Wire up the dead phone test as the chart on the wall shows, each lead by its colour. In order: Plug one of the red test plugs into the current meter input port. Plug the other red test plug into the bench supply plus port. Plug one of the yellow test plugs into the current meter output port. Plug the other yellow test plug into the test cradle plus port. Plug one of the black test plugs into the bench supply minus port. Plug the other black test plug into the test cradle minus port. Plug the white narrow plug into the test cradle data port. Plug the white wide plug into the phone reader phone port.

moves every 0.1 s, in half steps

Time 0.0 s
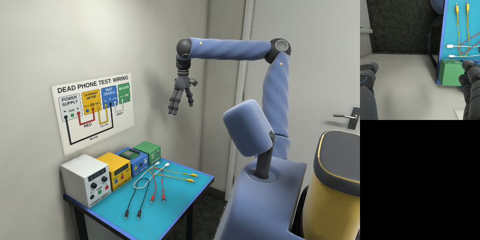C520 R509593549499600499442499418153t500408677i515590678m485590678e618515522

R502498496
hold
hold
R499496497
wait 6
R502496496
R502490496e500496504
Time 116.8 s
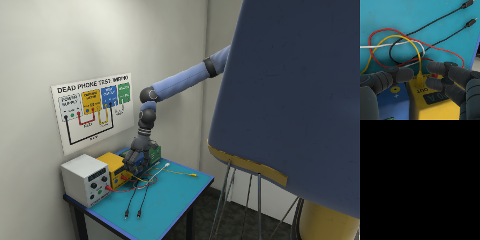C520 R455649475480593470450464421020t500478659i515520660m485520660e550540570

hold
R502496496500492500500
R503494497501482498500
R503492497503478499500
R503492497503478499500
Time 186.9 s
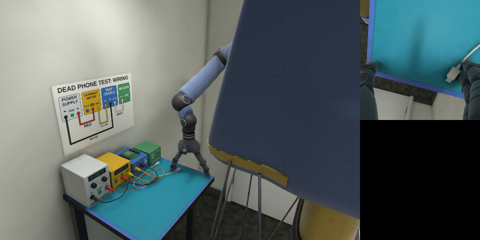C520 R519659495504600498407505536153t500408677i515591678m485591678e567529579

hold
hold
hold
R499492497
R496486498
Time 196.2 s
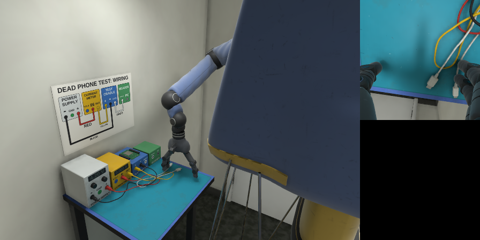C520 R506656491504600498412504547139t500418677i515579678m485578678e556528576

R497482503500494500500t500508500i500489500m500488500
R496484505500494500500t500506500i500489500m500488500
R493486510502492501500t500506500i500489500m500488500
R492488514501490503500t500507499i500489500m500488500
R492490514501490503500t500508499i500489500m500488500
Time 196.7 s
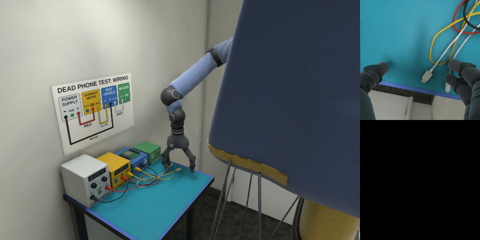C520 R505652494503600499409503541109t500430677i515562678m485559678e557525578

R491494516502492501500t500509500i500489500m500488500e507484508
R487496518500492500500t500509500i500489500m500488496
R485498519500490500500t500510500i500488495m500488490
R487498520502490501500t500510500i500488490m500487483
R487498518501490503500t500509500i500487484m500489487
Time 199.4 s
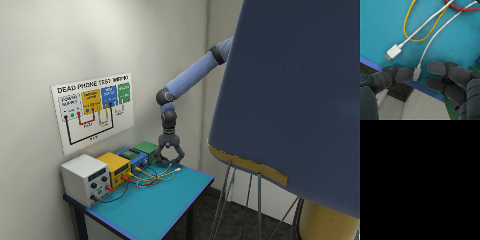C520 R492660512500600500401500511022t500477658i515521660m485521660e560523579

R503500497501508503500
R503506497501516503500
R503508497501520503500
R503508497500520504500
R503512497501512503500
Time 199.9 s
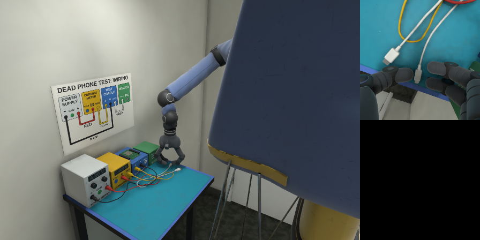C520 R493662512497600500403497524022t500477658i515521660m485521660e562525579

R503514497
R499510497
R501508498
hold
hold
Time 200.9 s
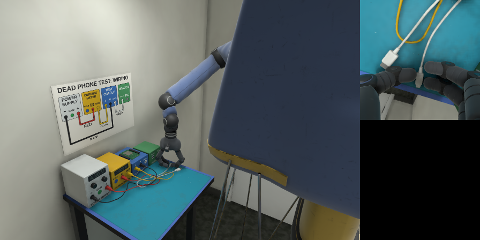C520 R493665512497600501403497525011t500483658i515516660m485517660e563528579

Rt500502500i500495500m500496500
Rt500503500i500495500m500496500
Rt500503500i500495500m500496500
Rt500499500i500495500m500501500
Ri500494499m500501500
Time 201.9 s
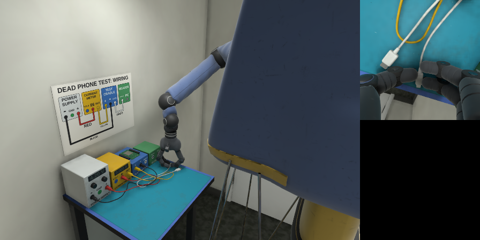C520 R493665512497600501403497525005t500485658i515509661m485514660e563527579

R500492496
R500488496e503490503
R501486498t500504498
R499482497
R499480497
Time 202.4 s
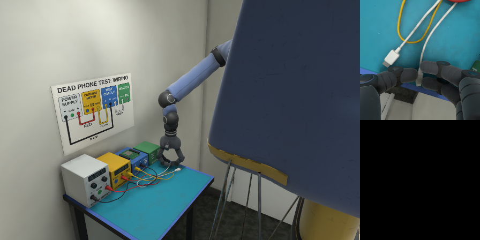C520 R493662511497600501403497525004t500485658i515509661m485514660e562526579

R498482499
hold
hold
hold
R502494496502492501500
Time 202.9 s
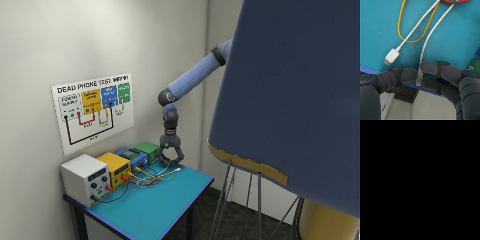C520 R493660512497600501403497525004t500485658i515509661m485514660e562525579

R501490494501484503500
R499488493503480503500
R500486491503476503500
R497482488503474503500e498486504
R495480487503472503500
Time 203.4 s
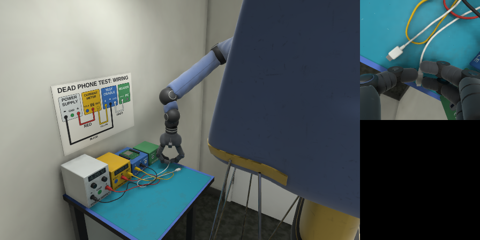C520 R492657510493600502400493504004t500485658i515509661m485514660e562523580

R493480486503470503500
R494480484502470505500
R490482483502468505500
R488486482502468505500e497490501
R485488480502466505500
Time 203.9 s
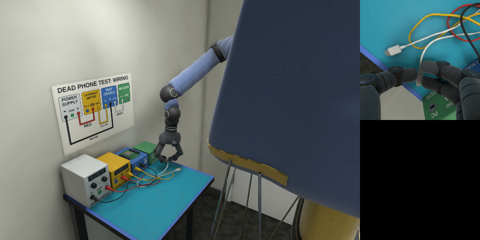C520 R490653506489599501404489474004t500485658i515509661m485514660e561520580

R481488478502466505500
R479488478500466504500
R477490479499466506500
R476492480499468506500e496494500
R476494480499468506500
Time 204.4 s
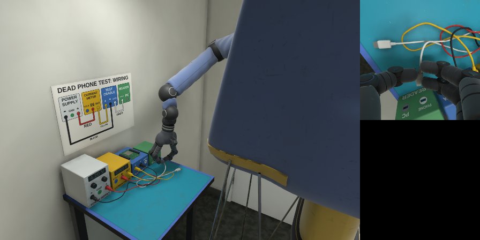C520 R484651502484599498416485448004t500485658i515509661m485514660e558518580

R474494484499468506500
R475498487499468506500
R474500490498470505500
R475502493498472505500
R477506496498474504500e498496499
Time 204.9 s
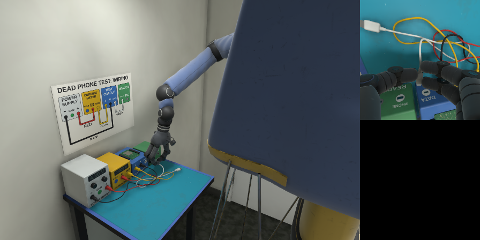C520 R476652499481598491436481425004t500485658i515509661m485514660e557518579

R478508499498476504500
R478504499498480504500
R482502501498484504500
R486502502498490504500
R489504504
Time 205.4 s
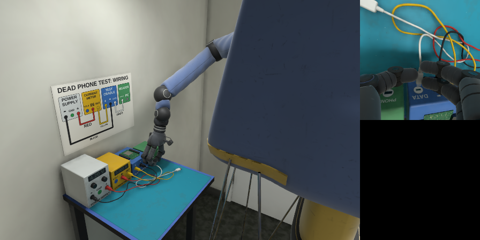C520 R471654500480597487449478417004t500485658i515509661m485514660e556518579

R493502501
R494500499502500501500
hold
hold
hold
R501498498503500499500
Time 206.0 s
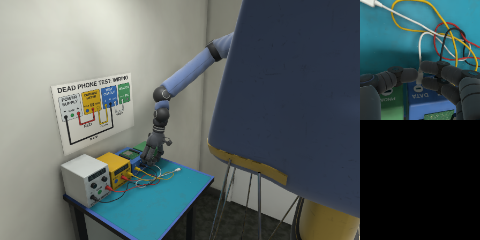C520 R470654500479597487449478417004t500485658i515509661m485514660e555518579

R498498499503500497500
R496496500506502496500
R496496500508502497500
R496496500508502497500
R496496498506500496500
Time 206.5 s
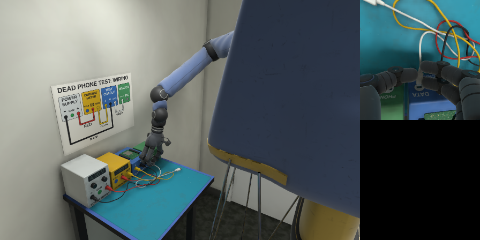C520 R470654501482598492448483416004t500485658i515509661m485514660e550518577

R497496497503500497500
hold
R501498498
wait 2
R499498497
R497498497499500502500
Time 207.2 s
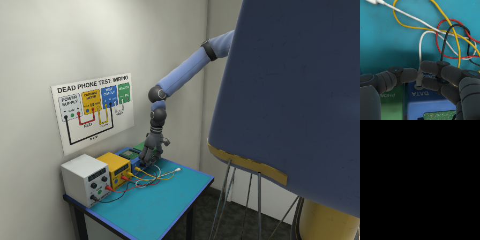C520 R469654501483598494447486416004t500485658i515509661m485514660e548517576

R496498498
hold
R498498499
R496498500
hold
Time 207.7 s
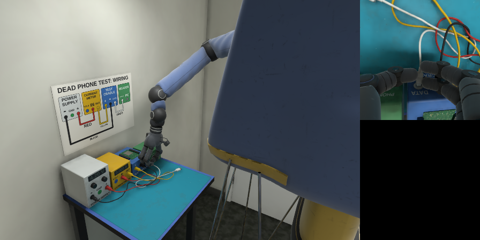C520 R468654501482598493447485416004t500485658i515509661m485514660e548518576

hold
hold
R497496501
hold
hold
R497496501
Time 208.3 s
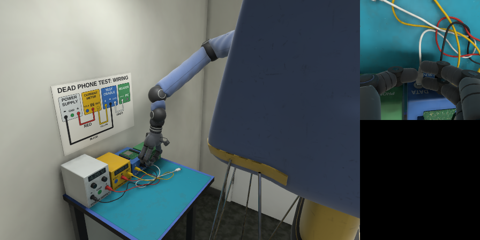C520 R468654501482598493447485416004t500485658i515509661m485514660e548518576

R495496502
R494498504
hold
hold
hold
hold
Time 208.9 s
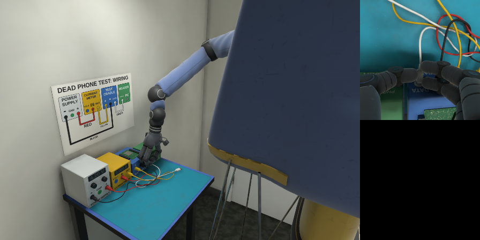C520 R467654502482598493447485416004t500485658i515510661m485514661e548517576

hold
hold
R502496496
R504496495
R510496493e503496503
R515496491
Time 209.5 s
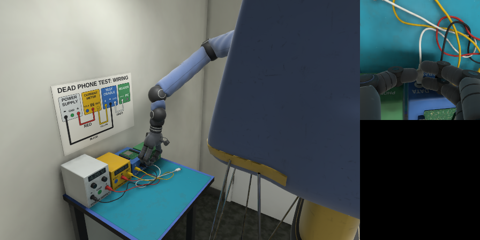C520 R468654501482598493447485416004t500485658i515510661m485514661e548517577

R517496490
R520496489
R522500490499506497500
R523500493500512496500
R523498497502516496500
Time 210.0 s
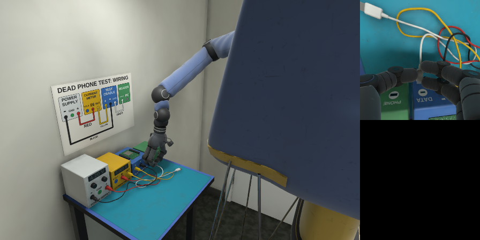C520 R474654500484598494444485419004t500485658i515510661m485514661e550518577

R523496502502520496500
R524496506501524494500
R524498511501526494500e508498501
R524500515501526494500
R524502515501528492500
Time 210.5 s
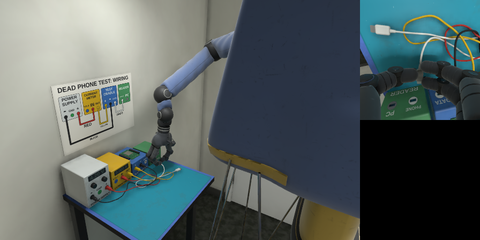C520 R481654503488599498425489435004t500485658i515510661m485514661e553518578

R522504514501528492500
R520506513501528494500
R518510513499528493500
R518512513499528493500e508506501
R513514510499526493500
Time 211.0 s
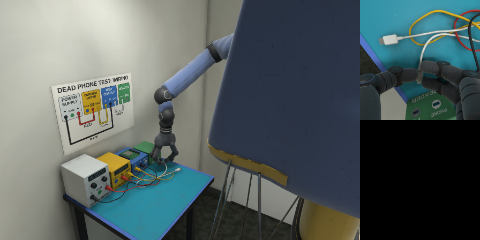C520 R486657508494600500410494457004t500485658i515510661m485514661e555520578

R509516509500522496500
R506518507500520496500
R506516505500518496500
R504514502499512497500
R502512501
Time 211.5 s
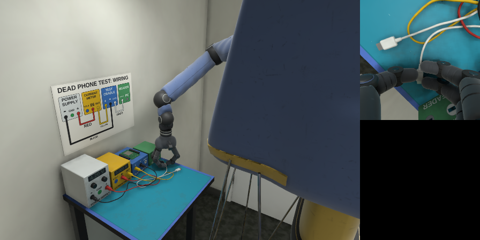C520 R487662510497600499404497471004t500485658i515510661m485514661e555523578

R503508499
R501504498
hold
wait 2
R501498498
Rt500503499
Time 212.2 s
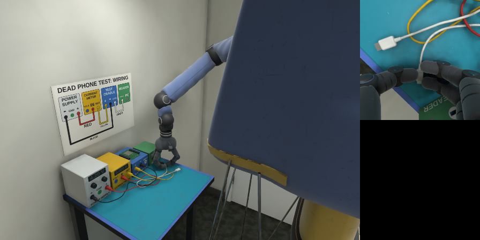C520 R487663510497600499404497471004t500485658i515510661m485514661e556524578

Rt500501499i500499499m500499499
R501498498t500499500i500501500m500501500
Rt500498500i500503500m500503500
Rt500496500i500504500m500504500
Rt500492500i500511500m500508500
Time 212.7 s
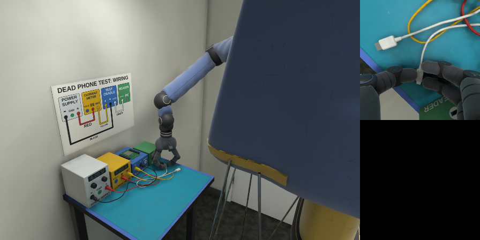C520 R487664510497600499404497471009t500483658i515512661m485516660e556524578

Rt500494500i500509499m500505500
hold
hold
hold
R502498496
R501498492
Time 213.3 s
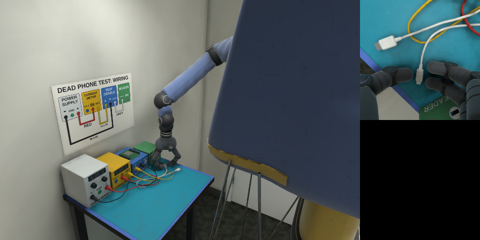C520 R487664510497600499404497471022t500477658i515521660m485521660e556524578

R504498486
R503498484
R503500488
R501498492
hold
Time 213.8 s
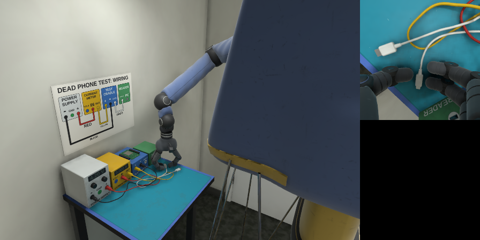C520 R488664508497600499404497471022t500477658i515521660m485521660e555525577

hold
R501498498
hold
R501500498
hold
R499502497
hold
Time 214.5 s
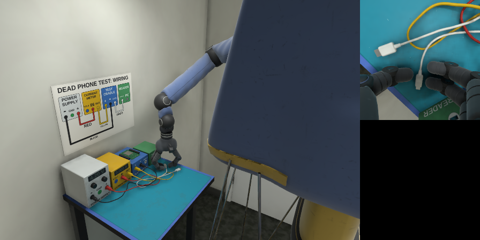C520 R488664508497600499404497471022t500477658i515521660m485521660e555525577

hold
R501498498
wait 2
Rt500505501i500495500m500495500
hold
R498496499t500505500i500495500m500495500
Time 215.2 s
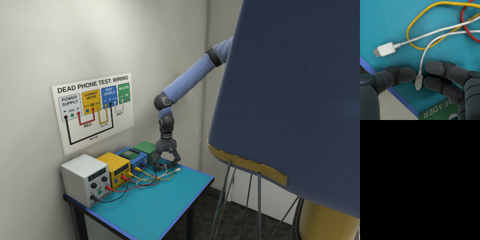C520 R488665508497600499404497471013t500481659i515517660m485517660e555526577

Rt500504500i500495500m500494500e499494502
Rt500504500i500495500m500494500
Ri500495500m500494500
Rt500498499i500495499m500500499
Ri500494500
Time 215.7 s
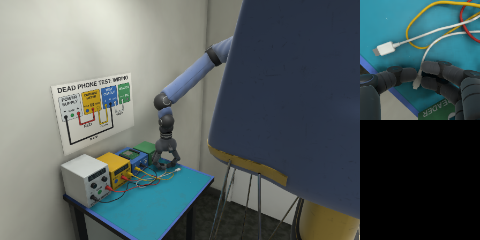C520 R488664508497600499404497471006t500483659i515511660m485512661e554525577

Ri500494499
Ri500495500
Rt500501500i500499499
Rt500503499i500499499m500498499
Rt500505499i500499499m500497499
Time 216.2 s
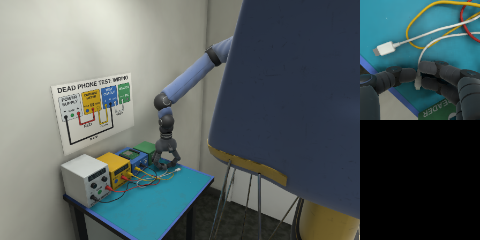C520 R488665508497600499404497471004t500483658i515506660m485513660e554525577

Rt500503499m500498499
hold
R501496498m500498500
R501492498
R501486498
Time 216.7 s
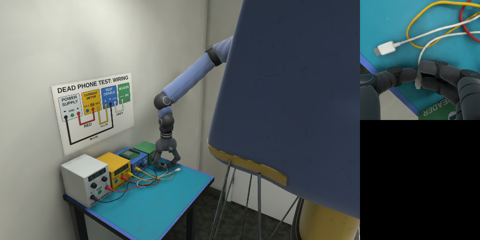C520 R488664508497600499404497471004t500484659i515506660m485513660e554525577

R502482496
R502482496
R501486498
R498490499
R499494497
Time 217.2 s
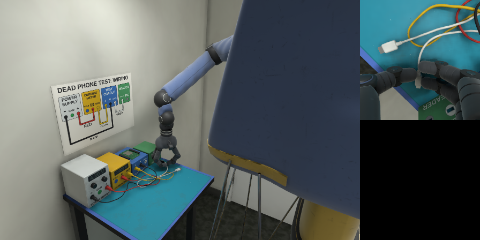C520 R488661508497600499404497471003t500484659i515506660m485512660e555523578

hold
hold
R501498498499500502500
R501502498498500504500
R503504497499500506500
R503506497499500508500
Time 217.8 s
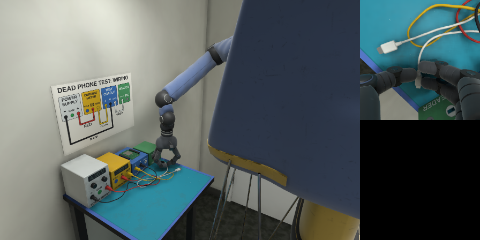C520 R488661508495600499404495471003t500484659i515506660m485512660e557524578

R501506498499500508500
R501506498497500507500
R502506496497500507500
R503504497499500506500m500498499
Rt500501500i500502500m500500499
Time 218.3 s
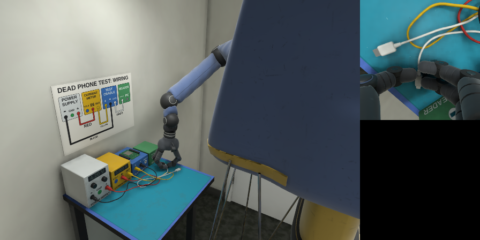C520 R488664508489599497405488471003t500484659i515506660m485512660e564526579

Rt500497500i500509500m500504500
R499498497t500495500i500513500m500507500
Ri500511500m500507500
hold
Rm500502500
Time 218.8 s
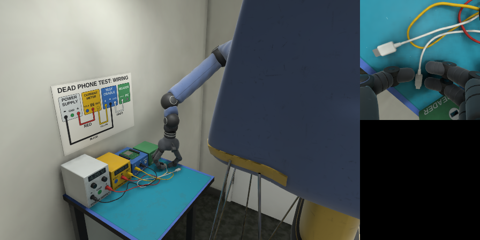C520 R488664508488599497405488471018t500479659i515519660m485519660e564526580

R501498498
hold
hold
hold
R498498499
R497498501
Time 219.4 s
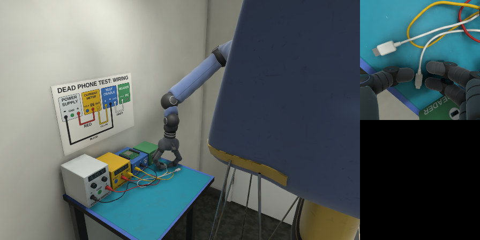C520 R488664508488599497405488471019t500479659i515520660m485520660e564526580

hold
R498498499
Rt500505500i500496500m500496500
Rt500506500i500495500m500495500
R501496498i500495500
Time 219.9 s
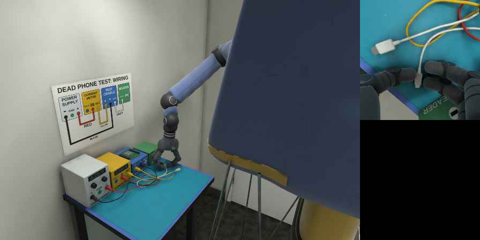C520 R487664509488599497405488471011t500483659i515516660m485516660e564526580

Rt500504500i500495500m500495500
Rt500503500i500495500m500495500
Rt500503500i500495500m500495500
Rt500499500i500495500m500500499
Rt500500499i500500499m500499499
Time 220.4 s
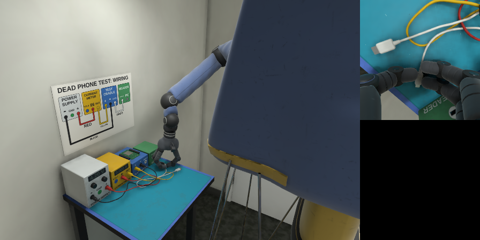C520 R487664509488599497405488471004t500485659i515509660m485513660e564526580

Rt500502498i500500499m500497498
Rt500504498i500499499m500496499
Rt500505497i500498499m500495498
hold
Ri500498499m500494497
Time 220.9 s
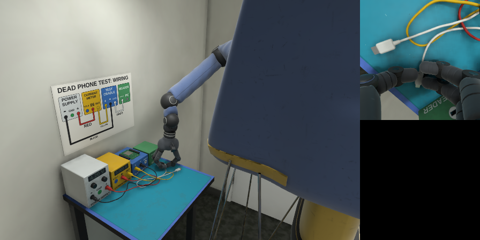C520 R487664509488599497405488471003t500486658i515508658m485514661e564526580

hold
hold
R502492496
R502486496
R500482496e503486503
R499484497
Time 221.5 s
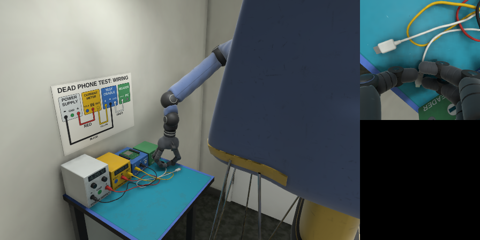C520 R488662509488599497405487471002t500486658i515507658m485514661e564524580

R499484497
R502488496
R501490498
hold
hold
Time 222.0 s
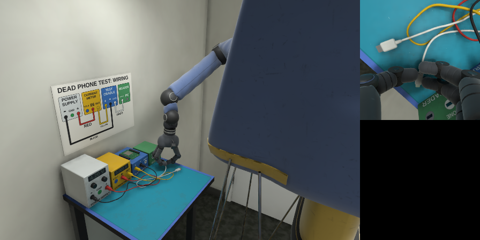C520 R488660509488599497405488471002t500486658i515507658m485514661e564523580

hold
R500494496t500506497i500498499m500492495
R500492496m500491495
R500494496t500507497
Rm500490495
hold
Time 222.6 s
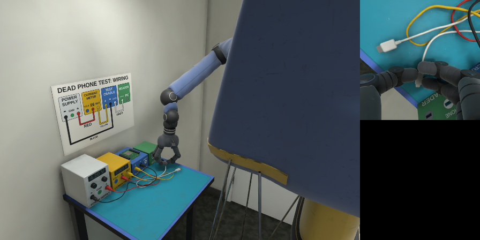C520 R487659508488599497405488471001t500486659i515505657m485514661e564522580

hold
R499494497500496500500
R500488496499490502500
R499484493499482502500
R498482490501476503500
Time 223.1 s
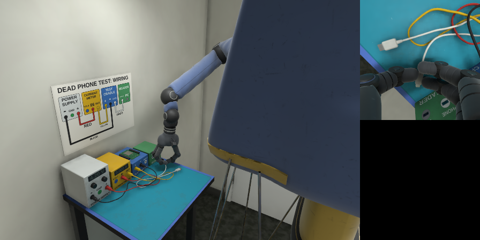C520 R487657508488599495408487464001t500486659i515505657m485514661e565521581

R493482486501470503500e494484504
R489482484499466502500
R487484479499464502500
R484486477501464503500
R481492474499464502500
